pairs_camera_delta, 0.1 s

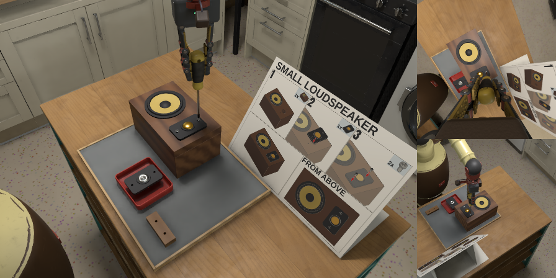R -27 -167 828, 0 67 74, 97 -16 15, 31. Camera 803, 0 -67 -74

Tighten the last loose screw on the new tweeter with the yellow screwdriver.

position x=-2 y=+2 z=-1 rotation rx=-0.1 ry=-19.9 rz=-21.8 grip=-9
